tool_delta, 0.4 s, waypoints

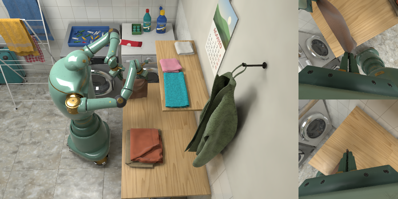R 20 1344 1238, 43 88 20, 76 -23 -60, 3. L -182 1342 1227, 31 95 2, -63 22 -75, 5. Base. Camera 2450, 3 80 60, 100 -3 0

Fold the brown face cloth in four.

R472513519500500506497 L515522526500500495502 B500500500
